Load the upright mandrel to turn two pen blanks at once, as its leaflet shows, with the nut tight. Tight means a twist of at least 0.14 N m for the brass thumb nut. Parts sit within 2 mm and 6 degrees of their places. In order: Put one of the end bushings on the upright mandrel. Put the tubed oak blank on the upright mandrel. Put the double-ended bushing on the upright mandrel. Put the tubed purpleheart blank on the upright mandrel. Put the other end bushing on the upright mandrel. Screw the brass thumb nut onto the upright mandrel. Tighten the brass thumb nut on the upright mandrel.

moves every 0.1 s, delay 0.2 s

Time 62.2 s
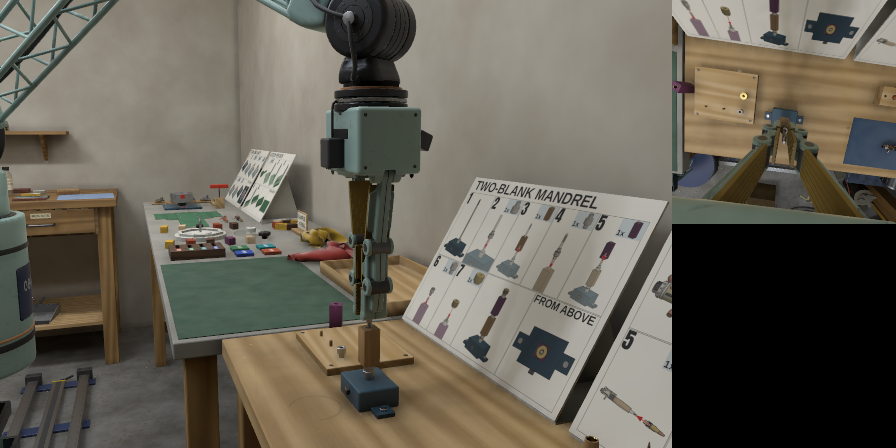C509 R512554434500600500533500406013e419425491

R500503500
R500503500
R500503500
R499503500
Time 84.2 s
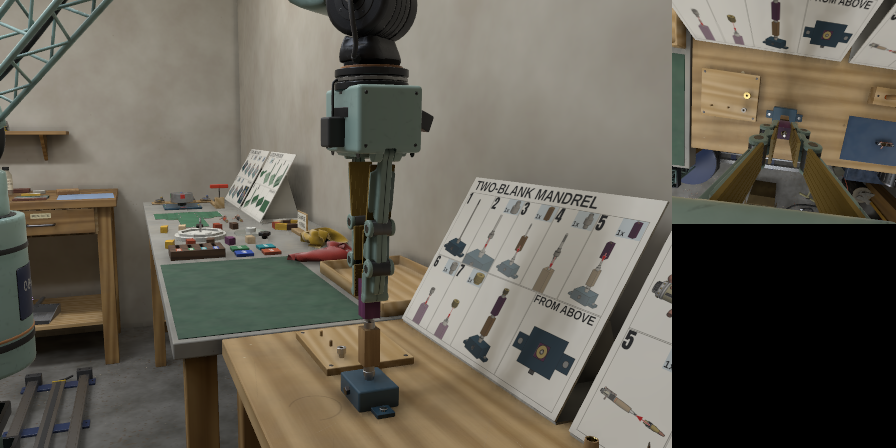C509 R512548434500600500533500406022e418423492

R499503500
hold
hold
R500501501500500501500
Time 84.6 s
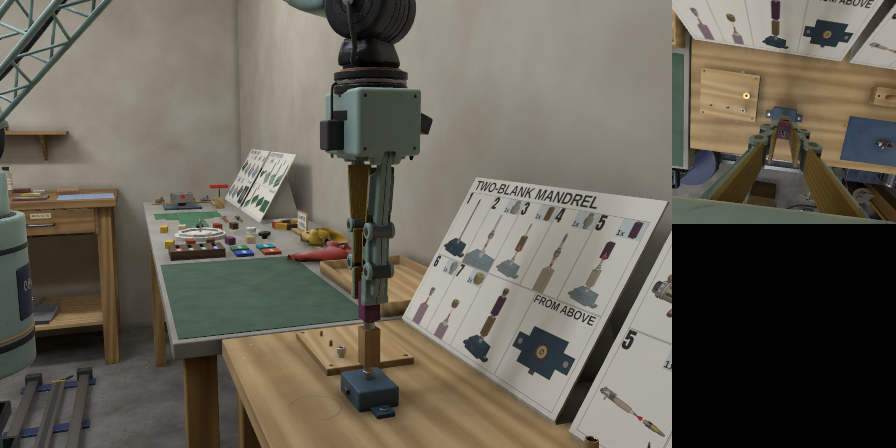C509 R512550434500600500533500406022e418422492

hold
R500502500
R500502500
R500502500
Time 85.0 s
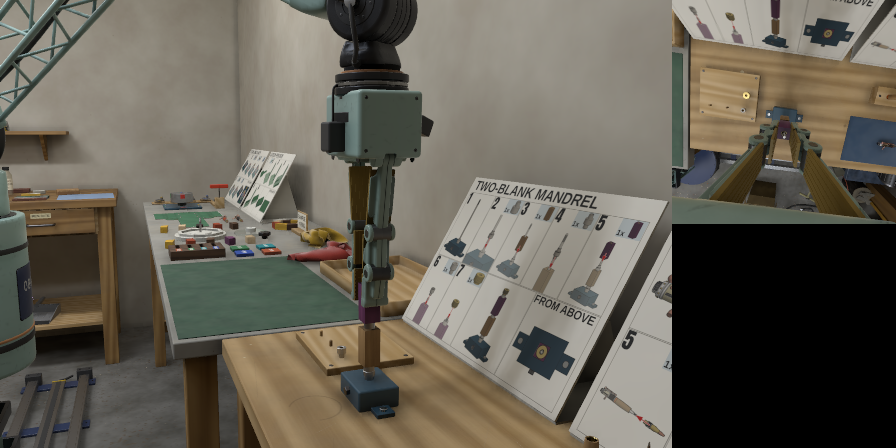C509 R512550434500600500533500406022e418423492

hold
R500503500
R501504500
hold
R500500500
hold
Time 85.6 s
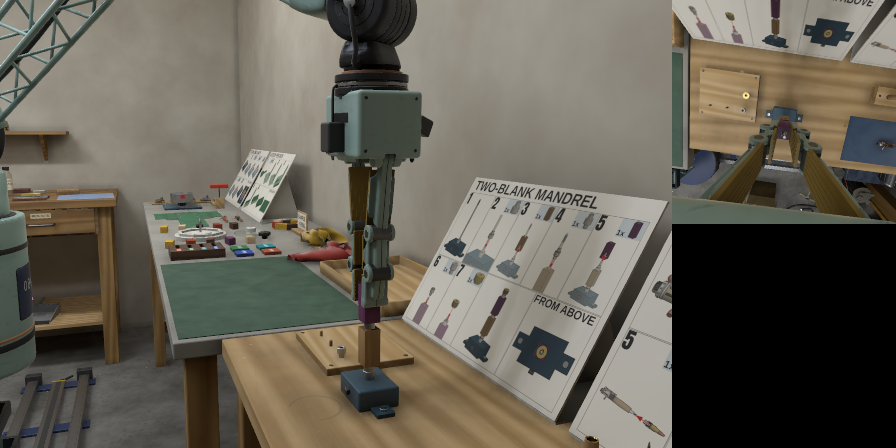C509 R512550434499600500533500406022e419423492

hold
hold
hold
hold
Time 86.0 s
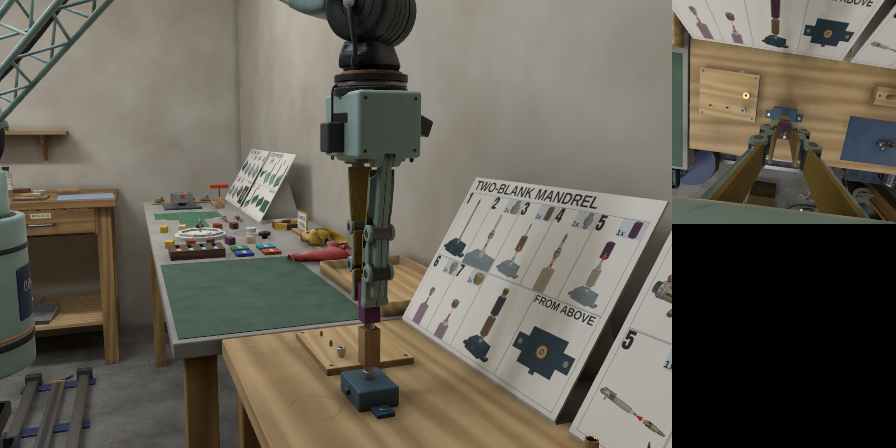C509 R512550434500600500533500406022e418423492

R500500500500500500516
hold
hold
hold
hold
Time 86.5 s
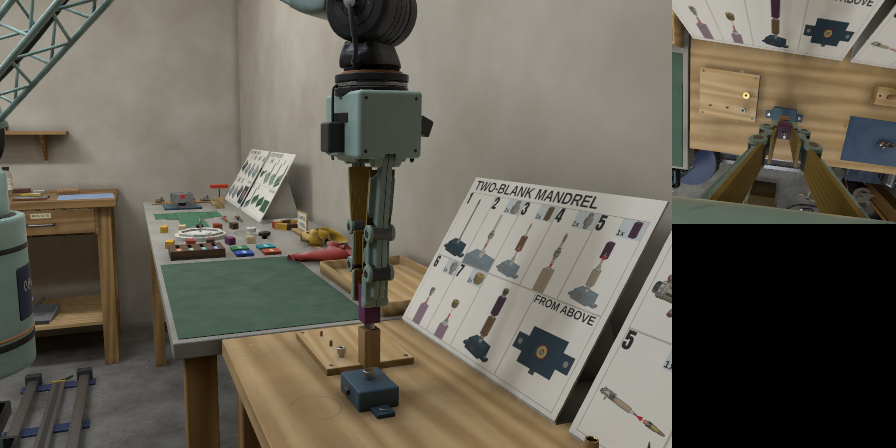C509 R512550434500600500533500406035e418423492

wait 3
R500499500
R500497500
R500493500
R501490499
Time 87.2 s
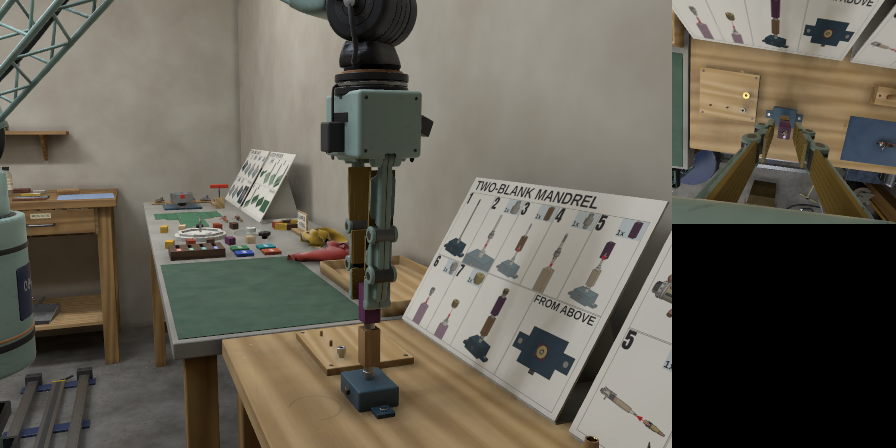C509 R512549434500600500533500406038e418423492

R501486499
R500483499
R499479501
R499476502
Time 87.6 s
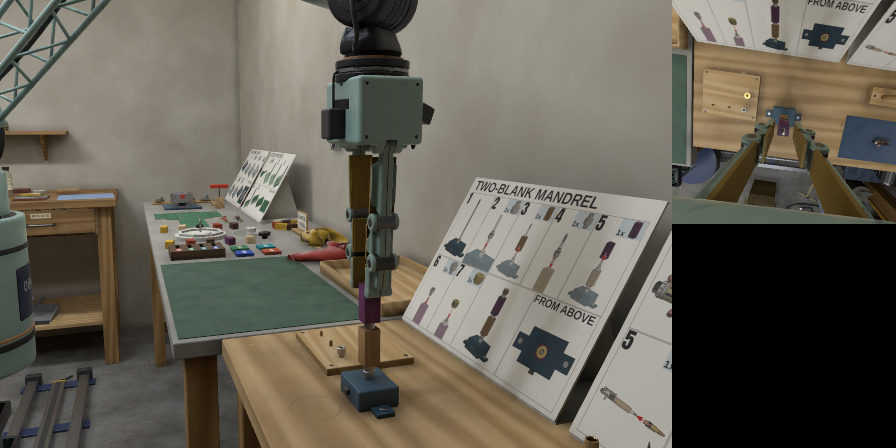C509 R512544433500600500533500406038e417421493

R498476507
R496479514
R494489522
R492498527
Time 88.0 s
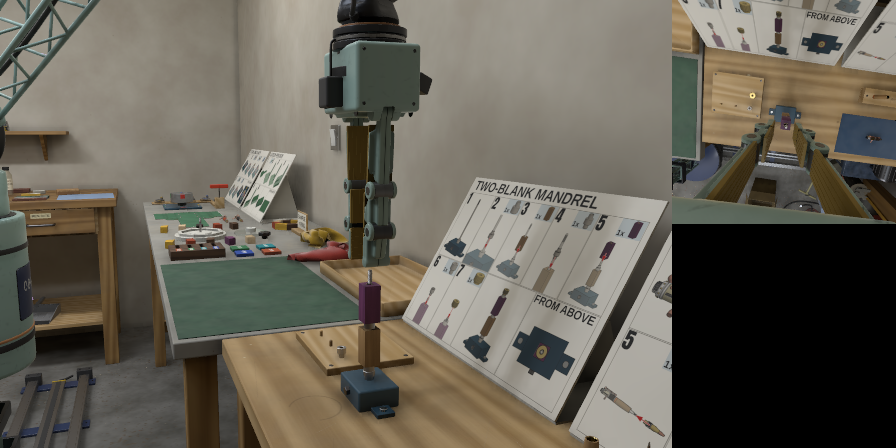C509 R511535436500600500533500406038e415415495

R491506528
R490506528
R491507528
R492507528
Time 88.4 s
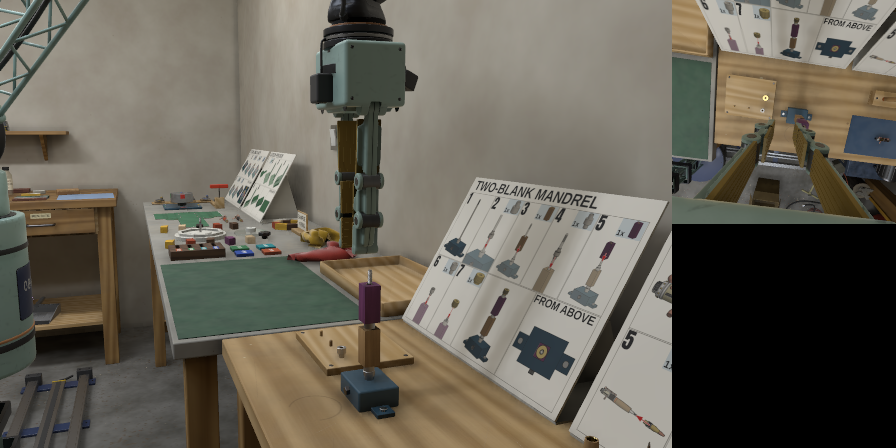C509 R507535448500600500533500406038e412407502

R492510527
R493514525
R495520520
R496526513
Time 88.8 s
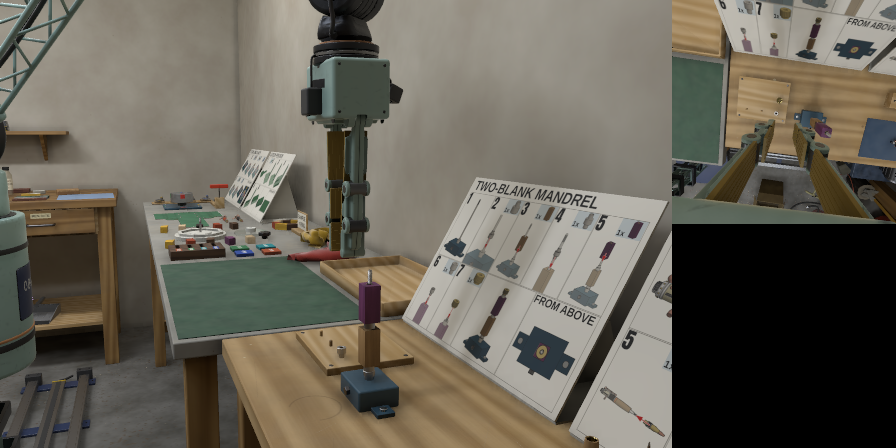C509 R504540459500600499533499406038e411401508

R498529506
R500531501
R500532500
R500531500
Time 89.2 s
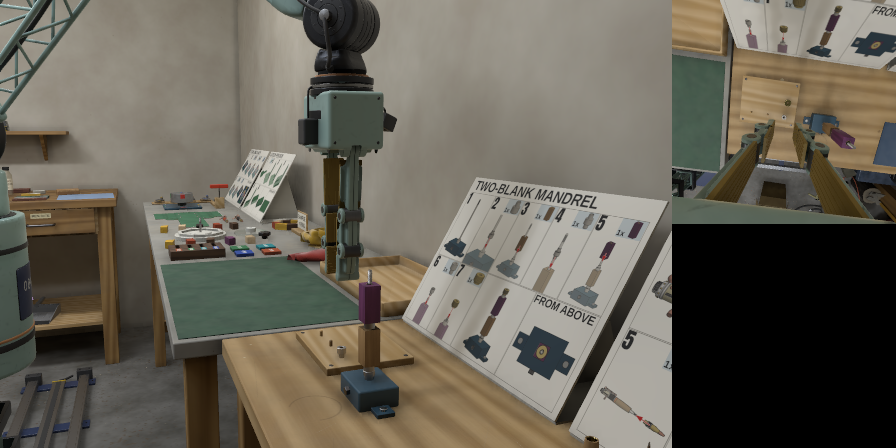C509 R503552463499600500533500406038e414405508

R500530500
R501530500
R500529500
R499526500
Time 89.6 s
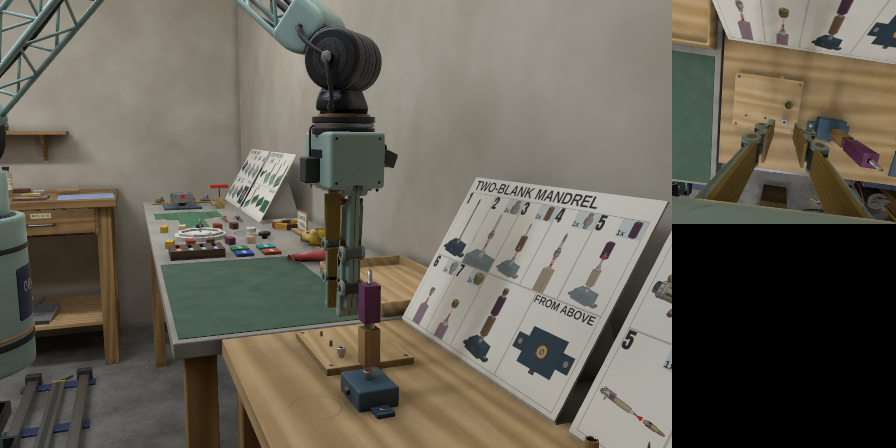C509 R503563462499600500533501406038e417410506

R499521500
R499518500
R500515500
R499511500
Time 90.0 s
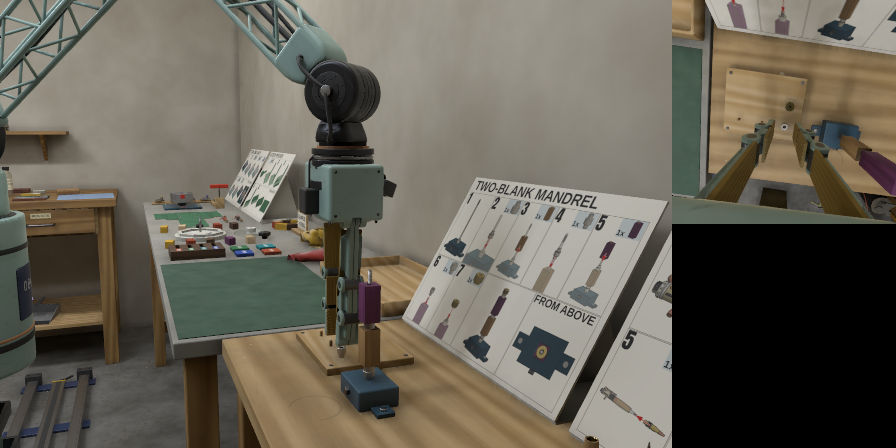C509 R503573462499600500533501406038e421416505

R500507500
R500504500
hold
hold
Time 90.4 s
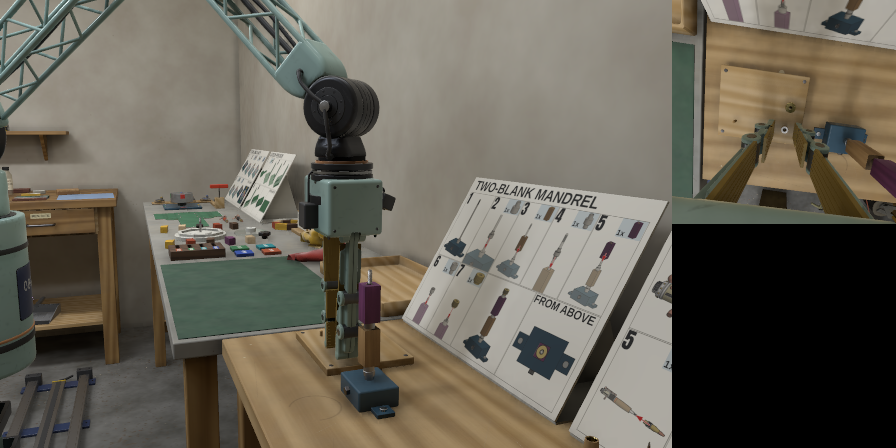C509 R503578462499600500533500406038e422419504

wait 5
R500500500500500500492
hold
R501500500
hold
hold
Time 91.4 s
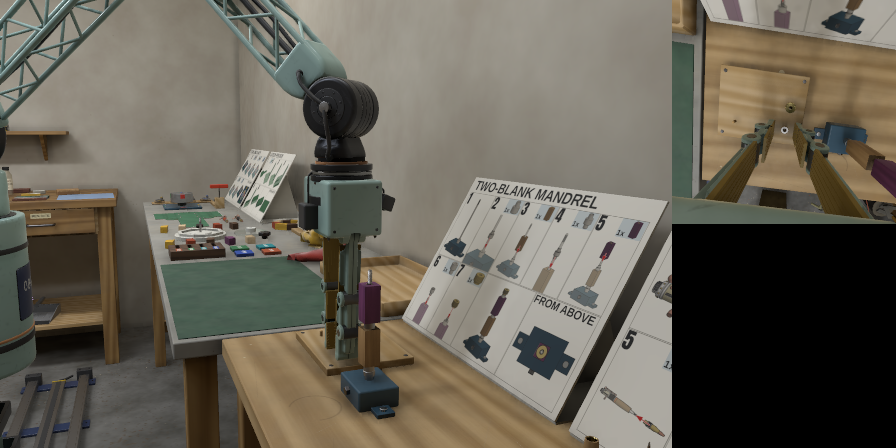C509 R503578462500600500533500406030e422418504

hold
R500500500500500500494
R500500499
hold
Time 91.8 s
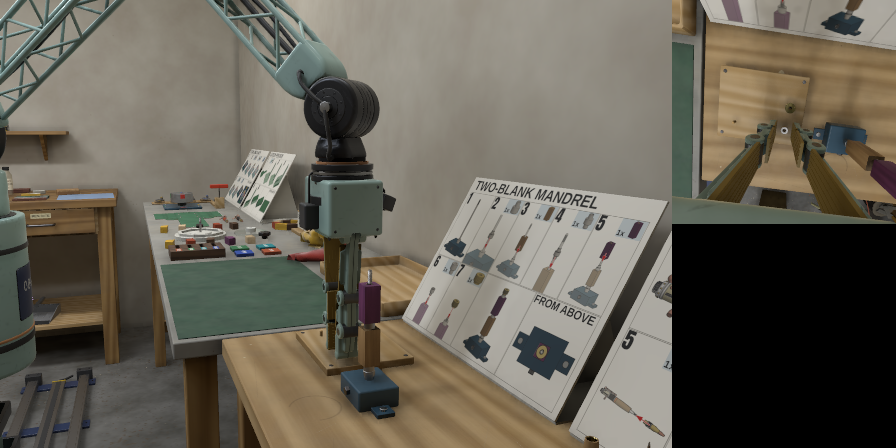C509 R503578463500600500533500406024e422419504

hold
R500500500500500500495
hold
R500500500500500500497
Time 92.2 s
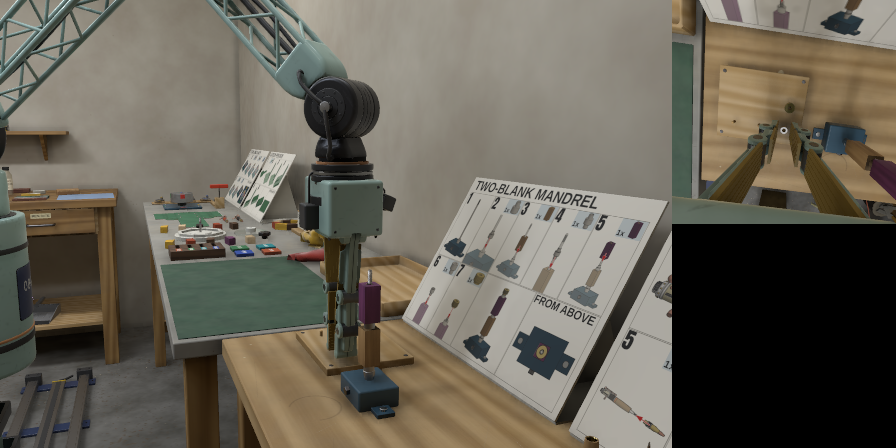C509 R503578462499600500533500406019e422419504

hold
R500500500500500500495
hold
R500500500500500500495
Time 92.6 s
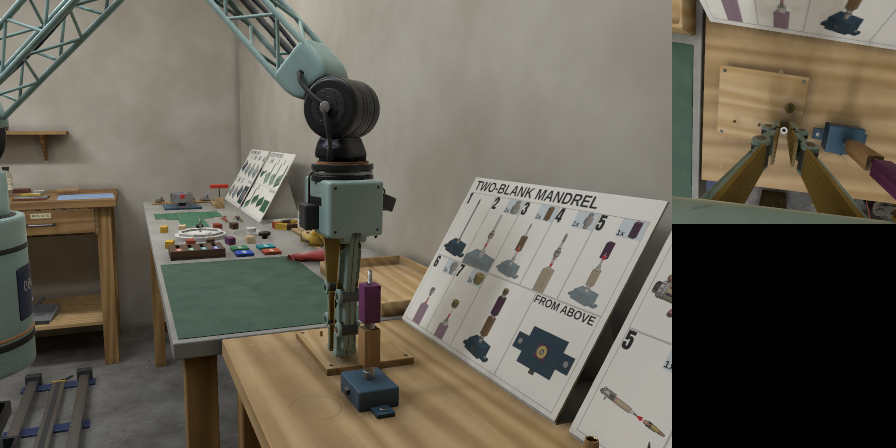C509 R503578462499600500533500406014e422419504

hold
R500500500500500500493
hold
hold
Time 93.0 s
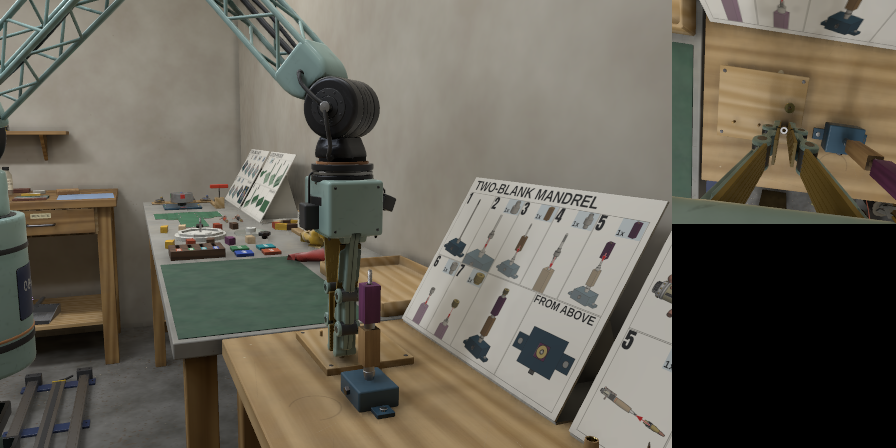C509 R503578462499600500533500406013e422419504

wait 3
R500498500
R500496500
R500492500
R500490500
R500485501
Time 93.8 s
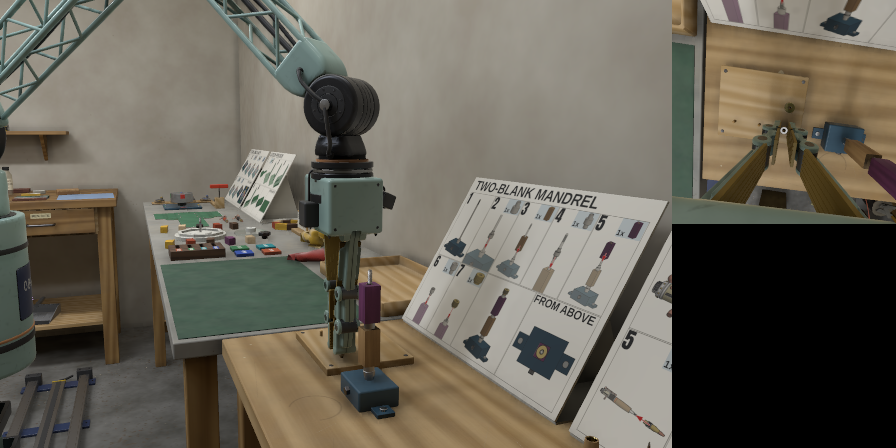C509 R503576462500600500533500406013e421418504

R501482501
R501477500
R500474499
R500473498
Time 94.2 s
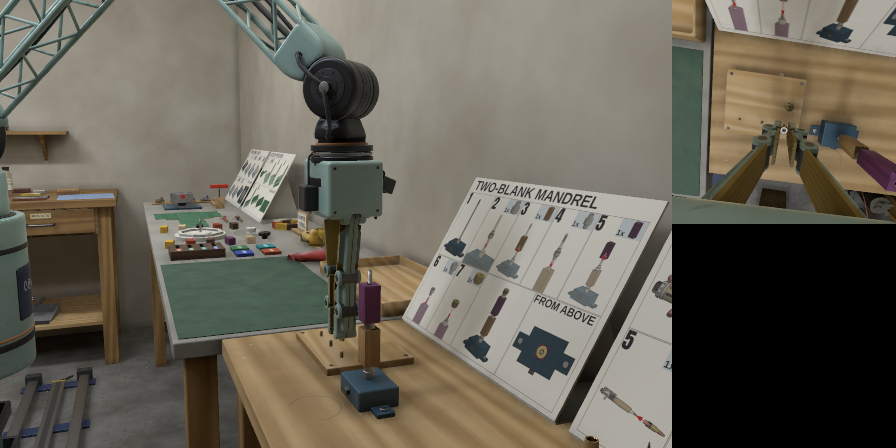C509 R503569462500600500533500406013e419413505

R501472497
R501473495
R501473493
R502473490
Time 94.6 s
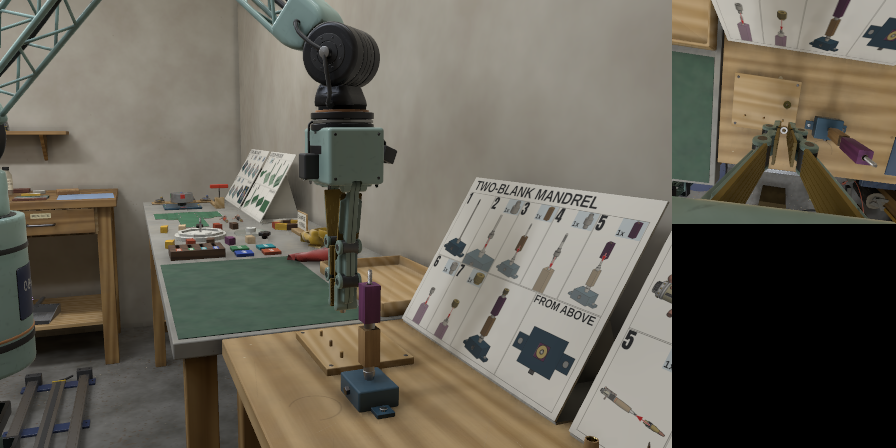C509 R504559462500600500533500406013e416409506

R503473488
R504474487
R504475488
R504476488
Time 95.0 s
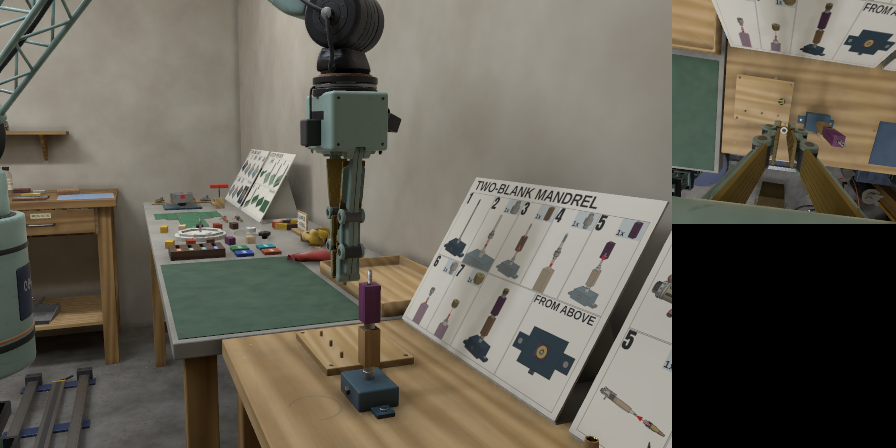C509 R504547457500600500533500406013e413406506

R503476487
R504477484
R505480481
R507485478
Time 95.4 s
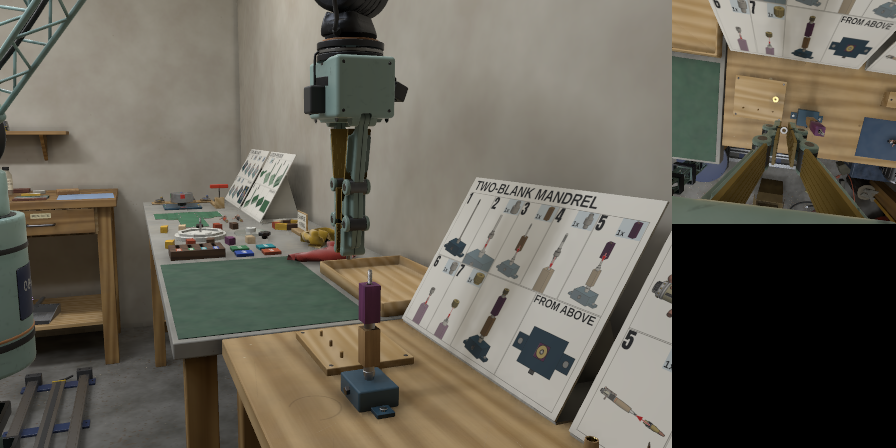C509 R506535451500600500533500406013e411405504

R508490476
R509497475
R508501476
R507506479
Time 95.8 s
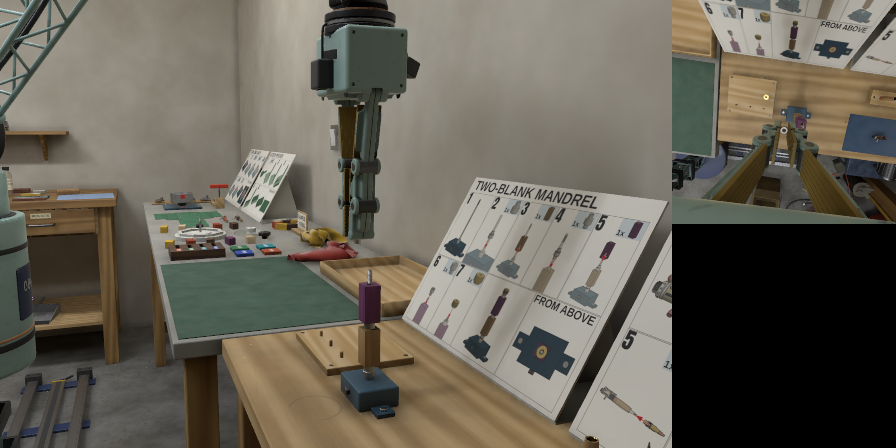C509 R509530441499600501533501406013e413410498

R505509482
R504511488
R503510494
R501507498
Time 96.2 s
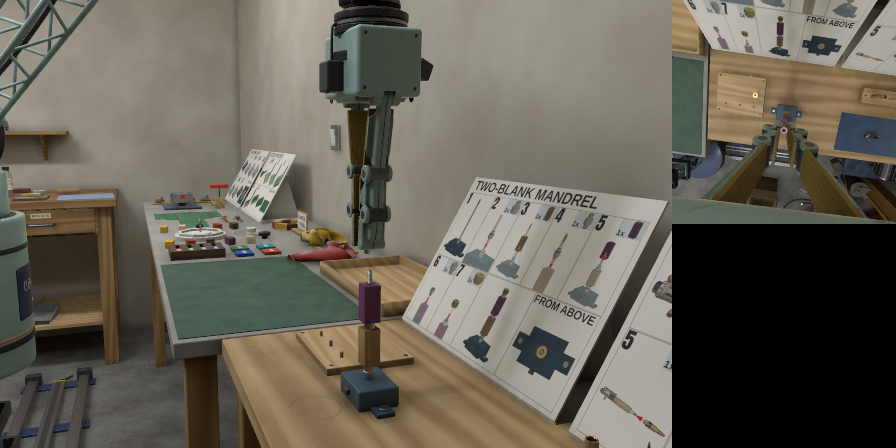C509 R511533434499600501533501406013e416418494

R500505499
R500503500
hold
hold
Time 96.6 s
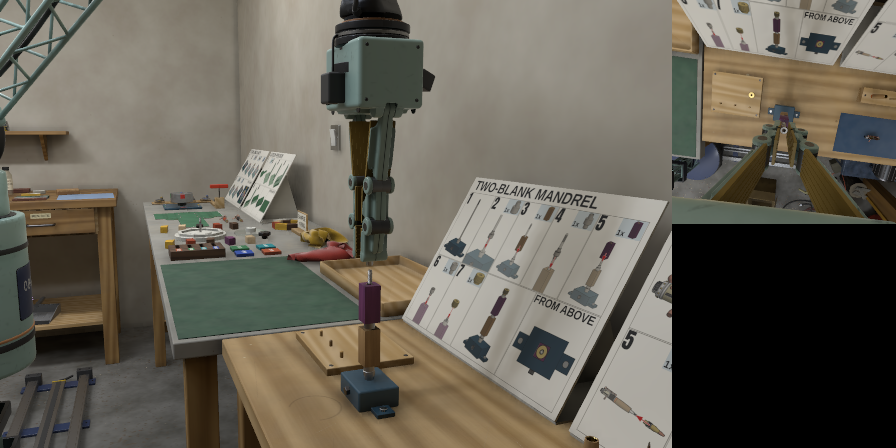C509 R512536433500600500533500406013e416418493

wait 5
R500500501
R501501501
hold
R500502500
R499502500
